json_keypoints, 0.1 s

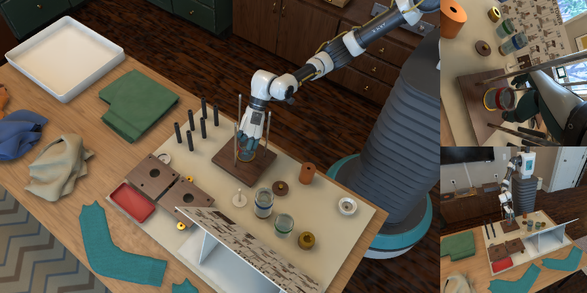R 551 -450 113, 19 -26 -95, 81 58 0, 67, tips 15 6 124, 24 88 126, 6 88 126, -10 39 63, -21 39 58. Base. Camera 1173 -17 1199, -42 -38 -83, -63 77 -3
{"arm": {"points": [527.9, -419.2, 227.0, 515.2, -475.7, 113.3, 586.2, -425.1, 113.6], "thumb": [15.2, 5.8, 124.5], "index": [24.2, 87.7, 125.6], "middle": [6.4, 88.2, 125.7], "ring": [-9.6, 39.4, 63.0], "little": [-21.4, 39.4, 57.6]}, "base": [0.0, 0.0, 0.000]}

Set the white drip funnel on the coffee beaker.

{"arm": {"points": [527.9, -419.9, 264.0, 515.2, -476.4, 150.2, 586.3, -425.6, 150.6], "thumb": [15.2, 6.0, 124.5], "index": [24.1, 88.5, 125.6], "middle": [6.4, 88.0, 125.7], "ring": [-10.2, 40.1, 65.4], "little": [-21.5, 38.7, 59.8]}, "base": [0.0, -0.1, 0.000]}
